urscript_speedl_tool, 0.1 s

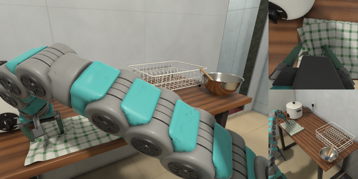R -301 324 450, -18 88 44, 90 -3 43, 80. Camera 341, 0 34 94, 100 1 0

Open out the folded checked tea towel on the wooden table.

speedl(in_tool([0.002, 0.000, -0.005, 0.00, 0.00, 0.00]), a=5)
rq_move(1)
